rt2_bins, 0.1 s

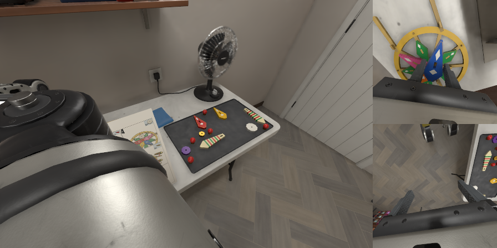R 384 -121 1140, 0 0 -100, 0 100 0, 110. L -24 641 844, 0 -1 -100, -75 -66 0, 43. Base. Head 49 46. Camera 93 60 1272, 46 52 -72, 75 -66 0

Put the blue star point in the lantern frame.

0 128 128 128 128 128 128 0 128 128 127 128 128 128 178 128 128 128 128 128
